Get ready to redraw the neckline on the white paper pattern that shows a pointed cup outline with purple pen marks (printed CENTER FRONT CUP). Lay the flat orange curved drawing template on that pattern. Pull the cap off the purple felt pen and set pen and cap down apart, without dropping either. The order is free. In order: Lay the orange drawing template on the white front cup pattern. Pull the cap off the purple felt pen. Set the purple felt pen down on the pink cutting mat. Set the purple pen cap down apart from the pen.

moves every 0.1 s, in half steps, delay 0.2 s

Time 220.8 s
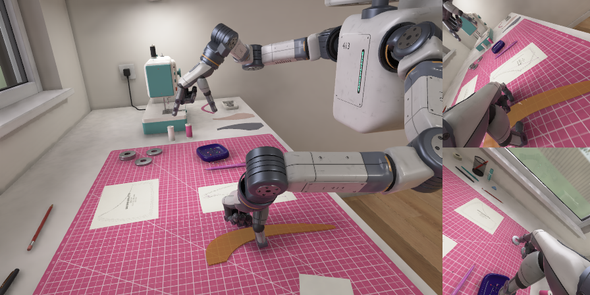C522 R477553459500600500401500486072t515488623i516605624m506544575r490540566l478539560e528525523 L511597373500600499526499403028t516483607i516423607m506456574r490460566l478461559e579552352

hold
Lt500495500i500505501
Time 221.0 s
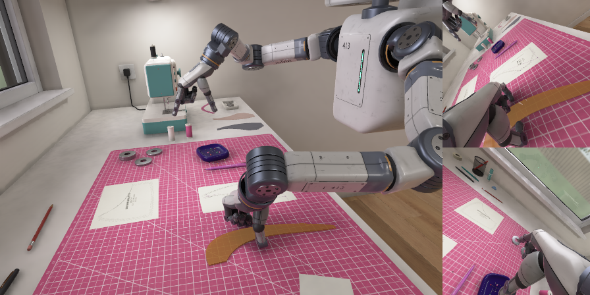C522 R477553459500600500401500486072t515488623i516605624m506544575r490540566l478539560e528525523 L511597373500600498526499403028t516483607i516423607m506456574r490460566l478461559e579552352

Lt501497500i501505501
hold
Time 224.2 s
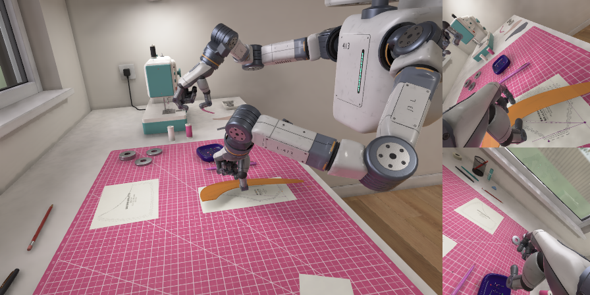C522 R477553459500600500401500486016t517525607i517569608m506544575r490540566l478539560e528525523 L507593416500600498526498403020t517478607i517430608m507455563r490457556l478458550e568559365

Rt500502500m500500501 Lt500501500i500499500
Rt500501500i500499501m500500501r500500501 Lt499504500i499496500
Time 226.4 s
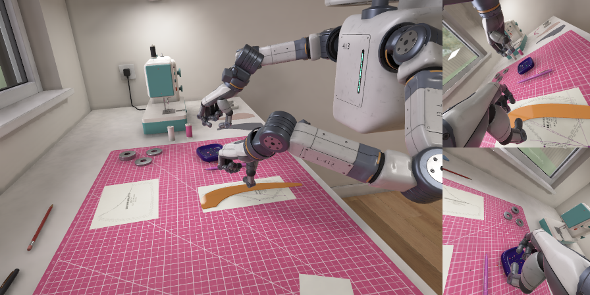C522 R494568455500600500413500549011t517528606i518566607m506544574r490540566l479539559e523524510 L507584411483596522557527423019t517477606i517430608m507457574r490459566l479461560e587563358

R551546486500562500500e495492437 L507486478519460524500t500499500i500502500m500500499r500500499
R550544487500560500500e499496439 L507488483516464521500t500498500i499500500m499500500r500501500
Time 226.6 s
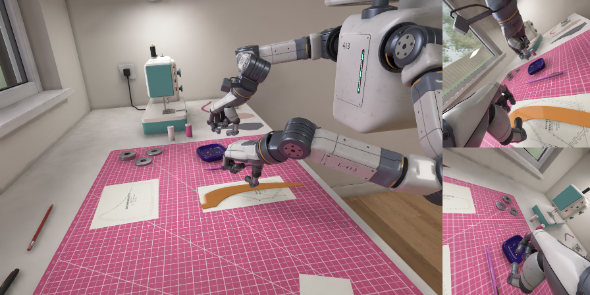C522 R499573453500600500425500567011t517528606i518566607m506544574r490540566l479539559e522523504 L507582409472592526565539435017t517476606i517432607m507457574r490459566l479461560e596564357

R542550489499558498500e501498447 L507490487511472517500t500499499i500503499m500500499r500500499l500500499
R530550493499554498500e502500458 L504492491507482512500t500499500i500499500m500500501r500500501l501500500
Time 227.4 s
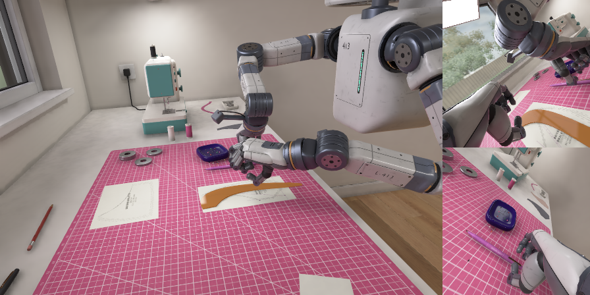C522 R513591450500600501486499599011t517528606i518566607m506544574r490540566l479539559e522522486 L508578404447581526572559464014t517473606i517432607m506457575r490460567l479461560e613570365

R500502500 Lm500500499
R502510499
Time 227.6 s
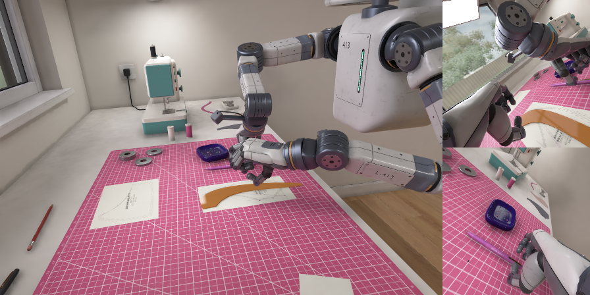C522 R513591450500600500487500599011t517528606i518566607m506544574r490540566l479539559e522522486 L508578404447581526572559464014t517473606i517432608m506457575r490460566l479461560e613569365

R501522497e502504495
R499526498e502498490
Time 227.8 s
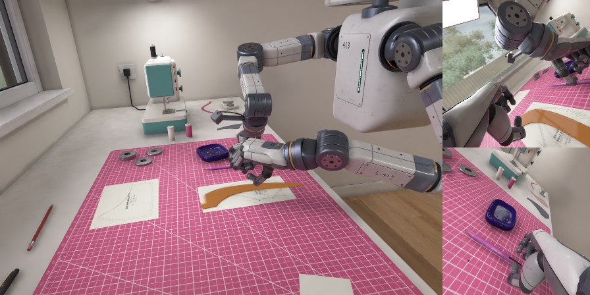C522 R513592450500600500486500599011t517528606i518566607m506544574r490540566l479539559e522522486 L508578404447581526572559464014t517473606i517432608m506457574r490460566l479461560e613569365

R497522499500502500500e502498490
R497512499
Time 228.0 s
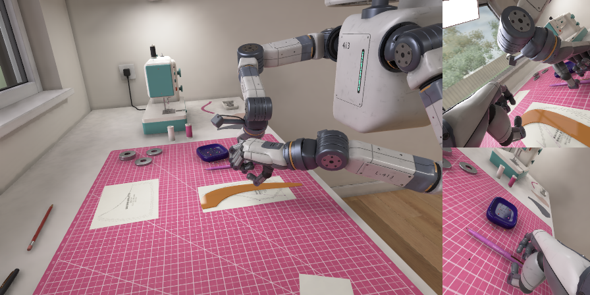C522 R513595450500600500486500599011t517528606i518566607m506544574r490540566l479539559e522523485 L508578404447581526572559464014t517473606i517432608m506457574r490460566l479461560e613570365

hold
hold
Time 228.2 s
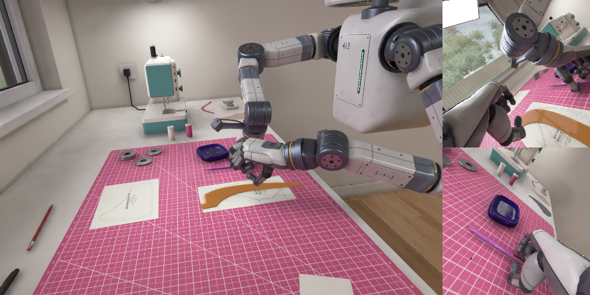C522 R513597450500600501487500599011t517528606i518566607m506544574r490540566l479539559e522523484 L508578404447581526572559464014t517473606i517432608m506457574r490460566l479461560e613570365

Rt500505500i500495500
hold
hold
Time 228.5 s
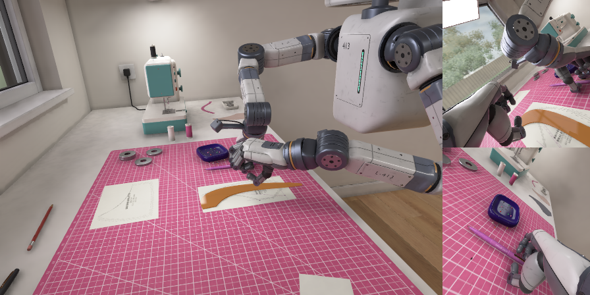C522 R513597450500600500487500599011t517528606i518566607m506544574r490540566l479539559e522523484 L508578404447581526572559464014t517473606i517432608m506457574r490460566l479461560e613570365

Ri500495500
Ri500495500
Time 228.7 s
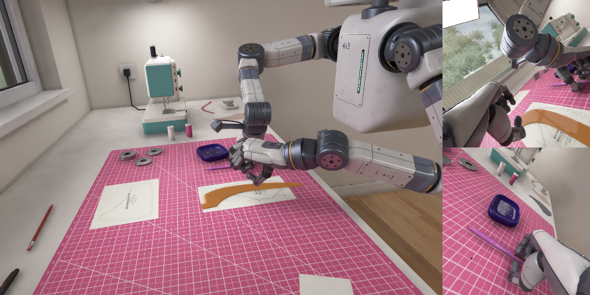C522 R513597450500600500487500599006t517532606i518562608m506544574r490540566l479539559e522523484 L508578404447581526572559464014t517473606i517432608m506457574r490460566l479461560e613570365

Rt500501500
Rt500503500i500495500
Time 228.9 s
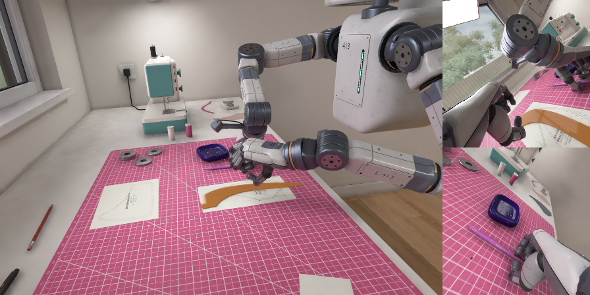C522 R513597450500600500487500599003t517533606i518560608m506544574r490540566l479539559e522523484 L508578404447581526572559464014t517473606i517432608m506457574r490460566l479461560e613570365

Rt500502500i500499500
Rt501504498i501495497m500500499r500500499l500500499
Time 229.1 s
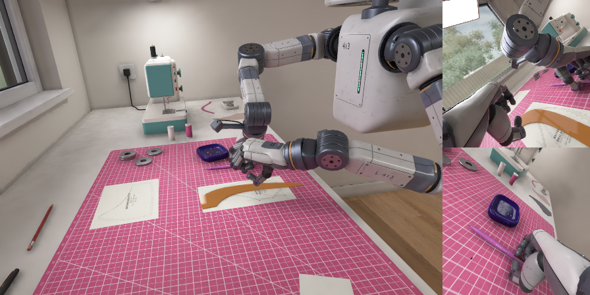C522 R513597450500600500487500599002t517533606i518558608m506544574r490540566l479539559e522523484 L508578404447581526572559464014t517473606i517432608m506457574r490460566l479461560e613570365

Rt501510494i502490493m500500497r500500497l501500497
Rt502514492i503486491
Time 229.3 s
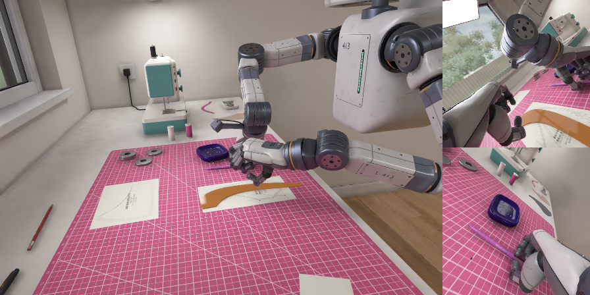C522 R513597450500600500487500599001t517534607i518557608m506544574r490540566l478539559e522523484 L508578404447581526572559464014t517473606i517432608m506457574r490460566l479461560e613570365

Rm500500497r500500497
Rt502514492i503485491m500500497r500500497l501501498
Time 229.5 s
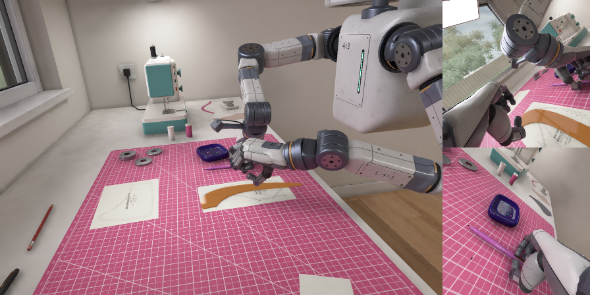C522 R513597450500600500487500599000t518535606i519556607m506544572r490540564l479539558e522523484 L508578404447581526572559464014t517473606i517432608m506457574r490460566l479461560e613570365

Rm500500497l501500498
Rm500500497r500500497l500500498
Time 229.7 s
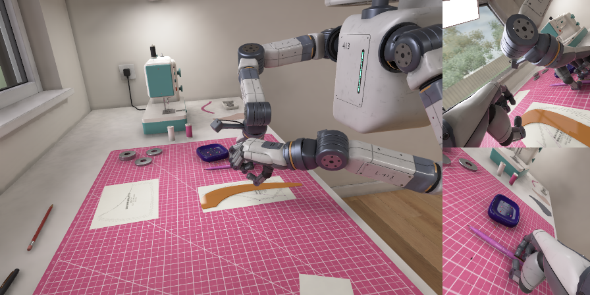C522 R513597450500600500487500599000t518535606i519556607m506544571r490540562l479539557e522523484 L508578404447581526572559464014t517473606i517432608m506457574r490460566l479461560e613570365

Rm500500497r500500497l500500498
hold
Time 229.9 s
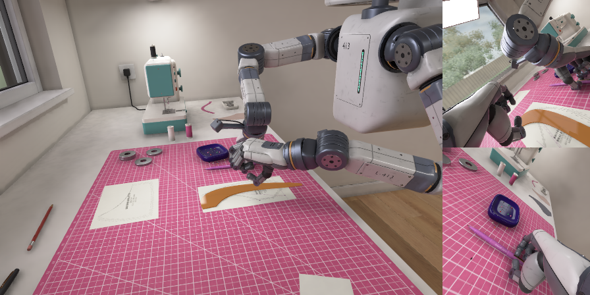C522 R513597450500600500487500599000t518535606i519556608m506544569r490540561l479540555e522523484 L508578404447581526572559464014t517473606i517432608m506457574r490460566l479461560e613570365

R500498500m500500497r500501498l500501498
R499488498
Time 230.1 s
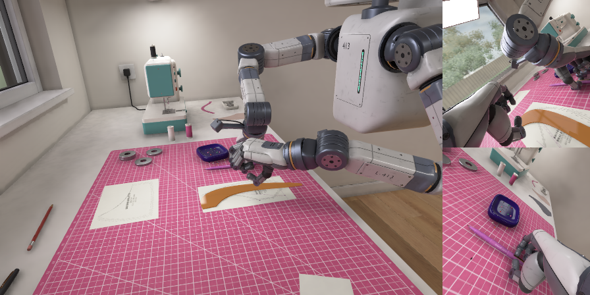C522 R513597450500600500487500599000t518535606i519556608m506544567r490540559l479540554e522523484 L508578404447581526572559464014t517473606i517432608m506457574r490460566l479461560e613570365

R499476498
R499468498m500501498r499501499l500501499
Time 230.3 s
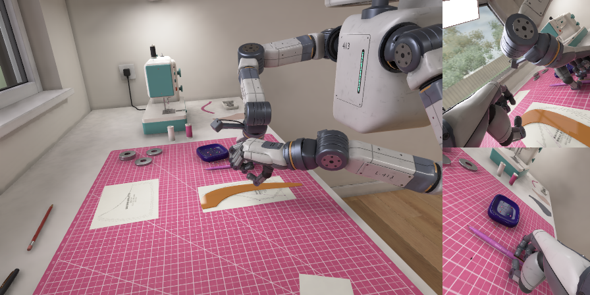C522 R513596450500600500487500599000t518535606i519556608m506544565r490540558l479540553e522523484 L508578404447581526572559464014t517473606i517432608m506457574r490460566l479461560e613570365

R497470499
R498482501
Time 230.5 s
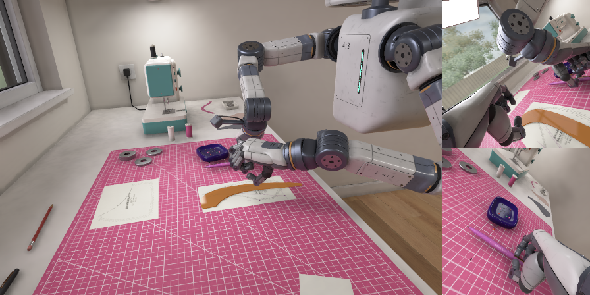C522 R513593450500600500487500599000t518535606i519556608m506544565r490541558l479540552e522522484 L508578404447581526572559464014t517473606i517432608m506457574r490460566l479461560e613570365

Rr500501499l500501499
hold
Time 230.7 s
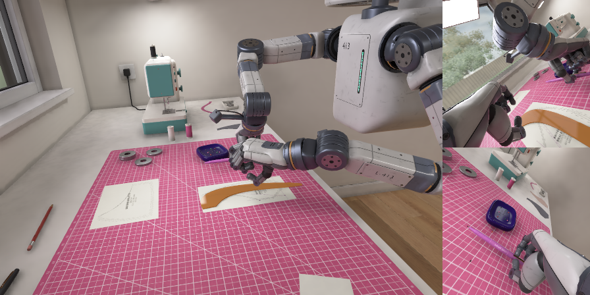C522 R512590450500600500487500599000t518535606i519556608m506545563r490541557l478541552e522520484 L508578404447581526572559464014t517473606i517432608m506457574r490460566l479461560e613570365

hold
R500498500500488500500 L498500513
R501496497498472501500 L495500525
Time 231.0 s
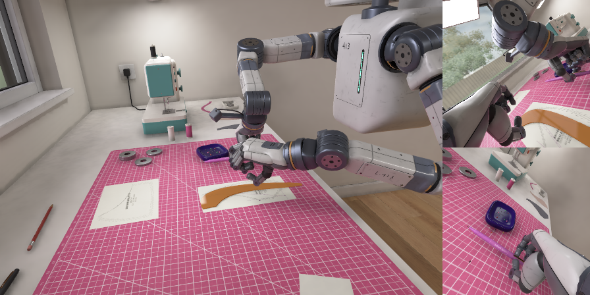C522 R512590450500600500487500599000t518535606i519556608m506545563r490542556l478542551e522519485 L508578404447581526572559464014t517473606i517432608m506457574r490460566l479461560e613570365

R500494500499460503500 L495502537
R500492500499454503500 L495504546
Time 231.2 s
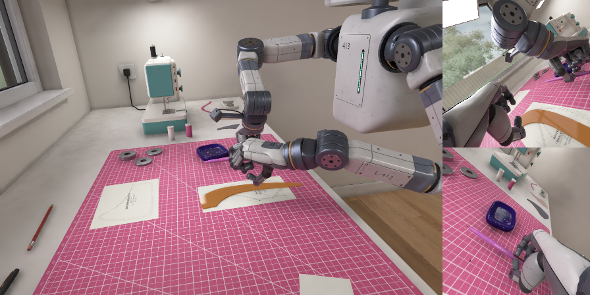C522 R512590450500600500484500599000t518535606i519556608m506545563r490542556l478542551e522519485 L507578405447581526572559463014t517473606i517432608m506457574r490460566l479461560e612570366

R501492502499450503500 L494506553
R499492503499448503500 L493510558500502500500
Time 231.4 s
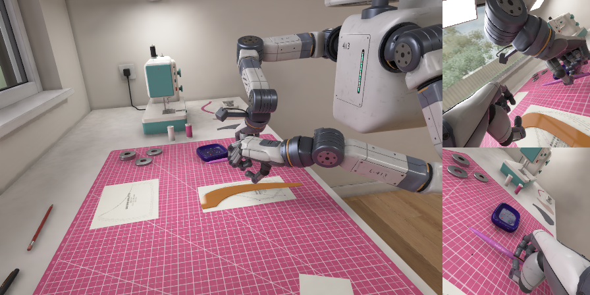C522 R512589449499600500469500595000t518535606i519556608m506545563r490542556l478542551e522517486 L507578409447581526572559463014t517473606i517432608m506457574r490460566l479461560e611573369

R501492502499448503500 L490508558
R500492500498448501500 L491506555
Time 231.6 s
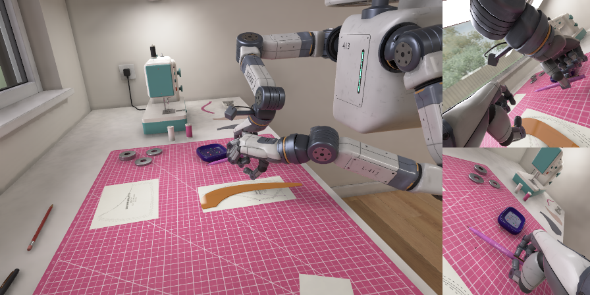C522 R512588449498600499452500588000t518535606i519556608m506545563r490542556l478542551e521515488 L506579414447581526572559464014t517473606i517432608m506457574r490460566l479461560e610576374

R500492500498450501500 L492508548
R500494500496454502500 L491512539
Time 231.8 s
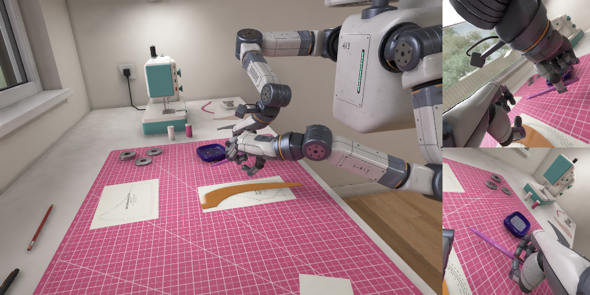C522 R512587450498600498436500576000t518535606i519556608m506545563r490542556l478542551e521512490 L505580421447581526572559463014t517473606i517432608m506457574r490460566l479461560e608578379

R500494500498462501500 L492516527
R502496499498474501500 L493518517
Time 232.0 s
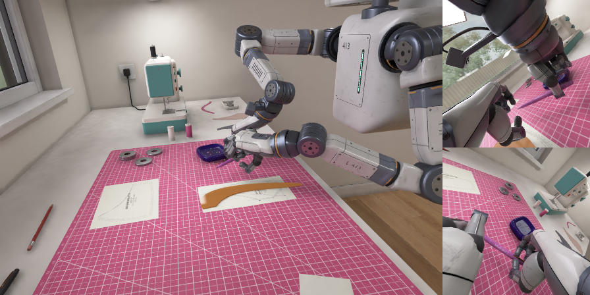C522 R512586449498600497422500563000t518535606i519556608m506545563r490542556l478542551e521509493 L504580426447581527572559463014t517473606i517432608m506457574r490460566l479461560e606580384

R500498500498488501500 L495516512
L494512510
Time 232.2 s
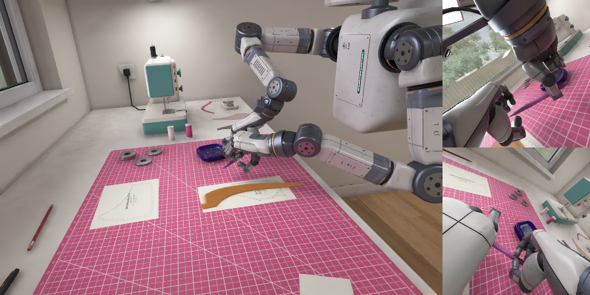C522 R512586449498600496413500550000t518535606i519556608m506545563r490542556l478542551e521508496 L503582429447581526572559463014t517473606i517432608m506457574r490460566l479461560e605581387

L497506506
hold
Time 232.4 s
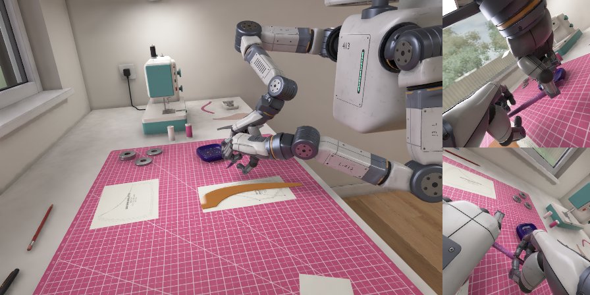C522 R512586449498600495411500545000t518535606i519556608m506545563r490542556l478542551e521507497 L503584431447581527572559463014t517473606i517432608m506457574r490460566l479461560e605581388

hold
L502498499498500501500t501495500i501505500
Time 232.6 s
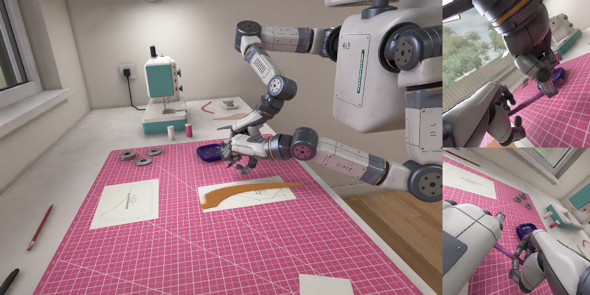C522 R512586449498600495411500545000t518535606i519556608m506545563r490542556l478542551e521507498 L502585432447581526572559463014t517473606i517432608m506457574r490460566l479461560e605581388

L504496498495498503500
hold
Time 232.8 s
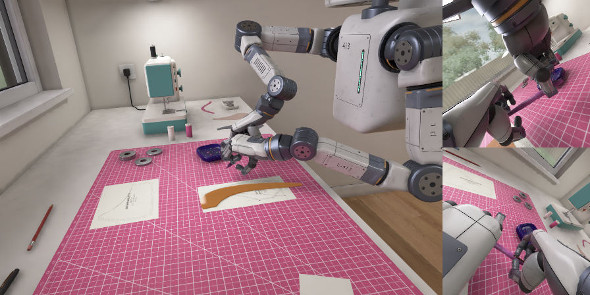C522 R512586449498600495411500545000t518535606i519556608m506545563r490542556l478542551e521507498 L502585432447581526572559463014t517473606i517432608m506457574r490460566l479461560e605581388

Lt500498500i500505500
Li500505500
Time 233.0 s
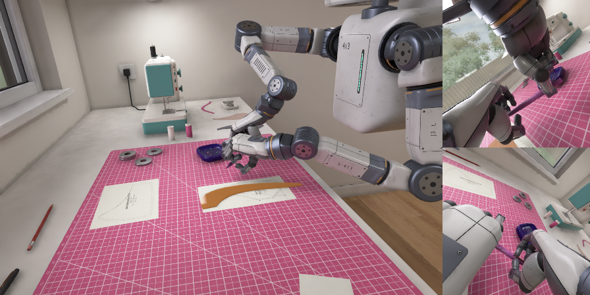C522 R512586449498600495411500545000t518535606i519556608m506545563r490542556l478542551e521507498 L503584431446581524571559462008t518470606i518436608m506457574r490460566l479461560e605581389

Lt499503500i500505500
Lt500504500i501505500
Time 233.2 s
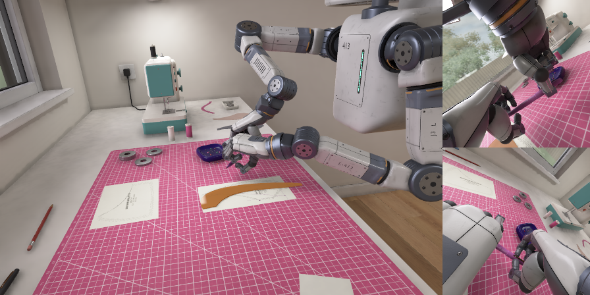C522 R512586449498600495411500545000t518535606i519556608m506545563r490542556l478542551e521507498 L503584431446581524571559462005t518468606i518439608m506457574r490460566l479461560e606581389

Li501505500
Li500505500
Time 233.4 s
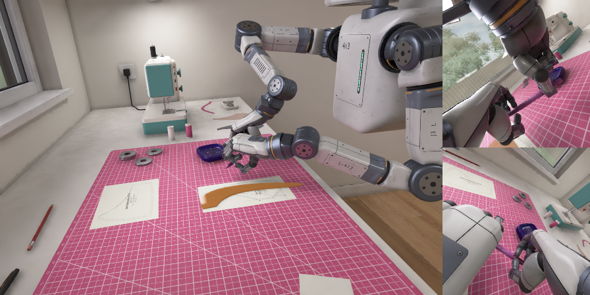C522 R512586449498600495411500545000t518535606i519556608m506545563r490542556l478542551e521507498 L503584431446581524571559462005t517470606i518442608m506457574r490460566l479461560e606581389

Li500505500
Lt500498500i500501499l500500499
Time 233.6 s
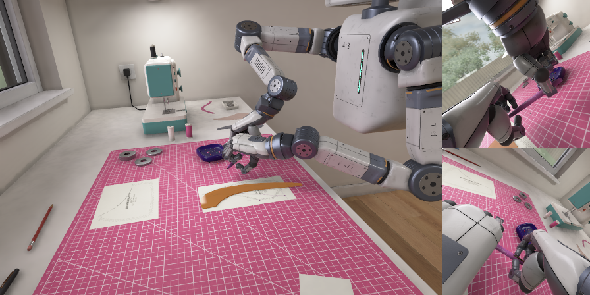C522 R512586449498600495411500545000t518535606i519556608m506545563r490542556l478542551e521507497 L503584431446581524571559462006t517472606i519444608m506457574r490460566l479461560e606581389

Lt500493498i501505496m500500498r500500498l500500498
Lt501488495i502509493m500500497r500500497l501500497
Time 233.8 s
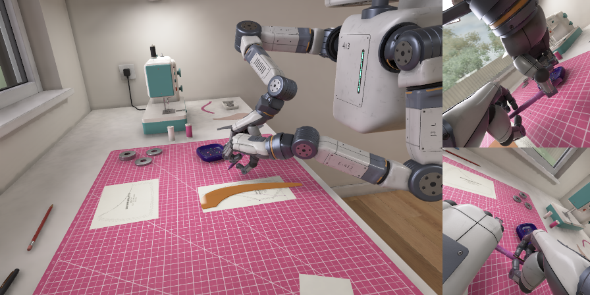C522 R512586449498600495411500545000t518535606i519556608m506545563r490542556l478542551e521507497 L503584431446581524571559462005t518472606i519447608m506457574r490460566l479461560e606581389

Lt502486493i503512492m500500497
Lt501489494m500500497r500500497l501499497
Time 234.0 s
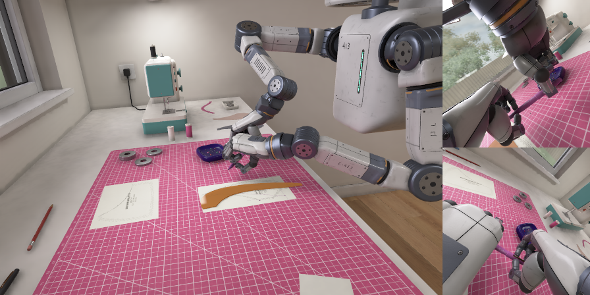C522 R512586449498600495411500545000t518535606i519556608m506545563r490542556l478542551e521507497 L503584431446581524571559462001t518468606i519448607m506457573r490460565l478461559e606581389

L500500500t501487494i502515491m500500497r500500497
Li503515491m500500497l500500498
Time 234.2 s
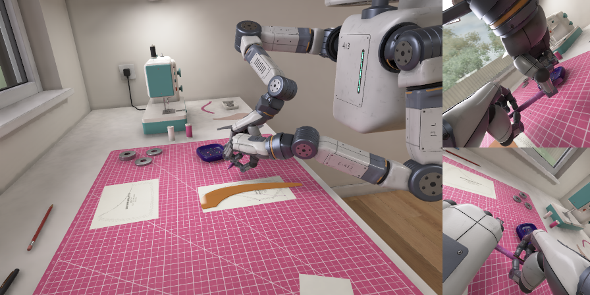C522 R512586449498600495411500545000t518535606i519556608m506545563r490542556l478542551e521507497 L503584431446581524571559462000t518466605i519447607m506457571r490460563l479461557e606581389

Lm500500497r500500497l500500498
Lm500500497l500500498
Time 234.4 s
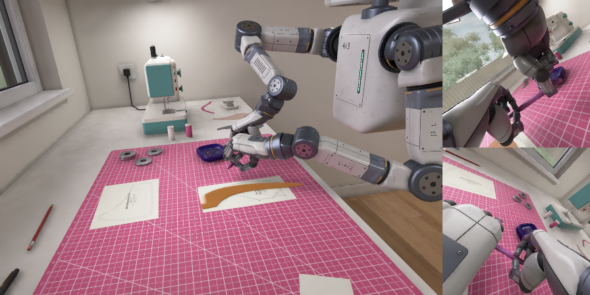C522 R512586449498600495411500545000t518535606i519556608m506545563r490542556l478542551e521507498 L503584431446581524571559462000t518465605i519447608m507457569r491460561l479460556e606581389

R502500504 L498500496
R502500508 L496502493i503515489m500500497r499499498l500499498
R506500515 L492500486
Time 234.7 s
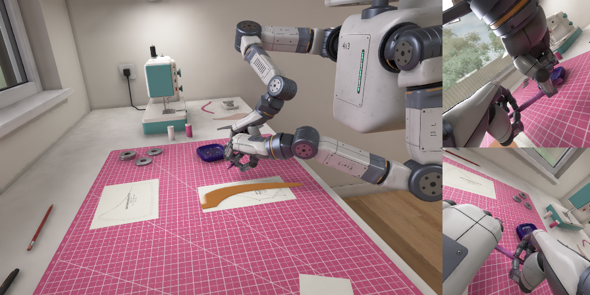C522 R512586449498600495411500545000t518535606i519556608m506545563r490542556l478542551e521507498 L503584431446581524571559462000t518465606i519448608m507457567r491460559l479460554e606581389

R510500519 L490498481
R514500526 L488500473m500499499r500499498l500499499
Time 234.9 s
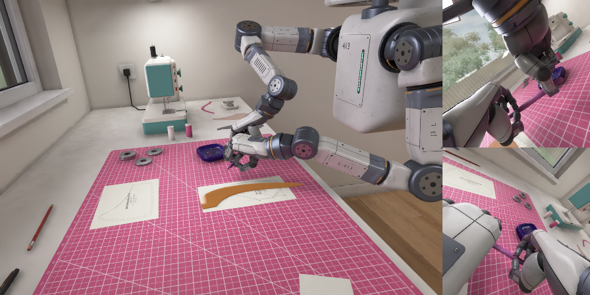C522 R513586450498600495411500545000t518535606i519556608m506545563r490542556l478542551e521507498 L502584431446581524571559462000t518465606i519448608m507457565r490460559l479460553e605581388

R514498531 L486500469
R512498527 L488498473
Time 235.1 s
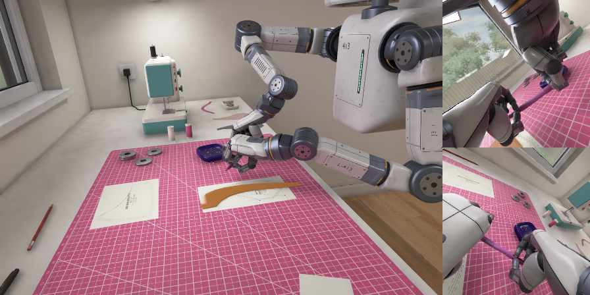C522 R514586452498600495411500545000t518535606i519556608m506545563r490542556l478542551e522507500 L501584429446581524571559462000t518465606i519448608m507457564r490459557l478459552e604581387

R509500520 L490498481
R507500512 L493498488
